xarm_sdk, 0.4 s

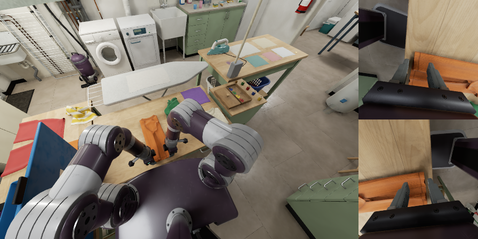R 282 -38 855, 0 14 -99, -99 -12 -1, 48. L 266 81 853, 2 -14 -99, 99 12 0, 48. Base. Camera 9 -21 1643, 53 -16 -83, -29 -96 0
right.set_servo_cartesian([282.1, -37.6, 854.6, -179.3, 7.9, -82.9])
right.set_gripper_position(438)
left.set_servo_cartesian([266.2, 81.2, 852.8, 179.8, 8.1, 96.9])
left.set_gripper_position(432)
base.move(0.0, 0.0, 0.0)

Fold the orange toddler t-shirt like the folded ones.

right.set_servo_cartesian([275.8, -35.3, 833.7, -177.0, 5.3, -83.1])
left.set_servo_cartesian([260.2, 80.1, 832.2, 178.8, 5.2, 96.9])
